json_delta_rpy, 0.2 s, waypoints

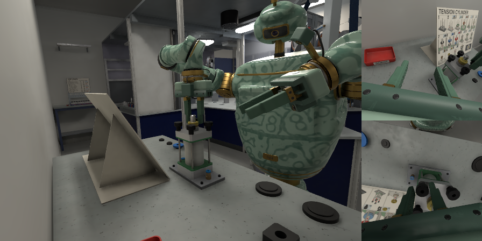R 464 -111 1016, 1 1 -100, -26 96 1, 31. L 537 118 1070, 61 -66 -43, -74 -68 0, 56. Base. Camera 893 317 1125, -64 -74 -18, -75 66 -5

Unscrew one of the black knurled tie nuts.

{"right": {"position": {"x": -0.4, "y": 0.0, "z": 0.5}, "rotation": {"roll": 0.0, "pitch": 0.0, "yaw": -12.5}}, "left": {"position": {"x": -0.1, "y": 0.0, "z": 0.1}}, "base": {"forward": -0.1, "left": 0.0, "turn_left": 0.0}}
